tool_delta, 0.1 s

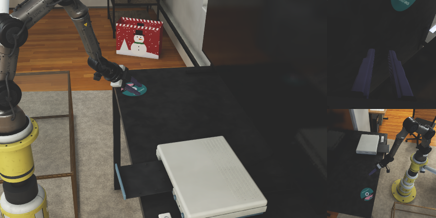R -57 768 1310, 56 68 47, 14 -64 76, 24. Camera 865, 3 55 84, 100 -6 0

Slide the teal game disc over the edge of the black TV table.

R536537540488505515500
